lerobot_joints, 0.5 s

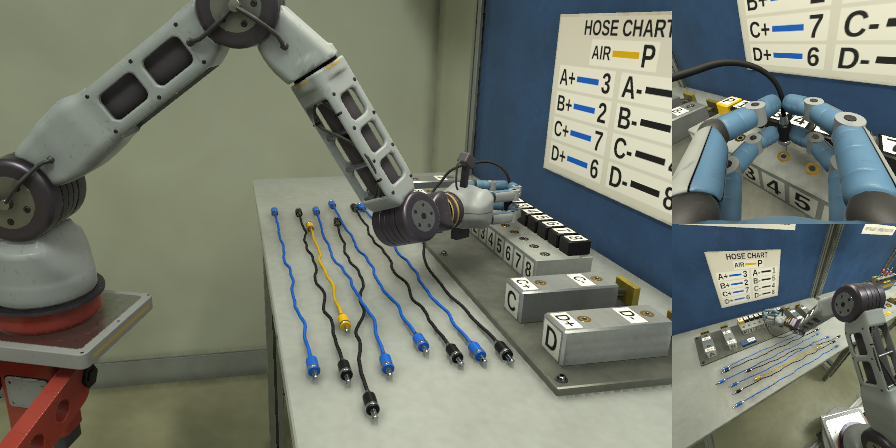R joints 81 46 102 133 65 -68, 586 -720 114, 77 -64 -4, -64 -77 0, 0, tips 18 -10 145, 18 7 144, -18 12 146, -18 -13 147. Torso joints 330. Base. Camera -469 -620 402, 93 18 -32, 19 -98 0
{"j1.pos": 81.2, "j2.pos": 46.5, "j3.pos": 102.0, "j4.pos": 133.2, "j5.pos": 64.9, "j6.pos": -67.8, "grip.pos": 0, "thumb_x.pos": 18.1, "thumb_y.pos": -9.7, "thumb_z.pos": 144.7, "index_x.pos": 18.4, "index_y.pos": 6.6, "index_z.pos": 143.5, "middle_x.pos": -18.4, "middle_y.pos": 12.1, "middle_z.pos": 145.6, "ring_x.pos": -18.4, "ring_y.pos": -12.7, "ring_z.pos": 146.5, "t1.pos": 330.0, "forward.pos": 0.0, "left.pos": 0.0, "turn_left.pos": 0.0}

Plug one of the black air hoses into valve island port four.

{"j1.pos": 81.0, "j2.pos": 46.3, "j3.pos": 102.3, "j4.pos": 132.7, "j5.pos": 63.3, "j6.pos": -67.8, "grip.pos": 0, "thumb_x.pos": 18.4, "thumb_y.pos": -2.9, "thumb_z.pos": 141.6, "index_x.pos": 18.4, "index_y.pos": -1.9, "index_z.pos": 139.6, "middle_x.pos": -18.4, "middle_y.pos": -4.4, "middle_z.pos": 138.6, "ring_x.pos": -18.4, "ring_y.pos": 5.2, "ring_z.pos": 138.3, "t1.pos": 330.0, "forward.pos": -0.1, "left.pos": -0.1, "turn_left.pos": 0.0}
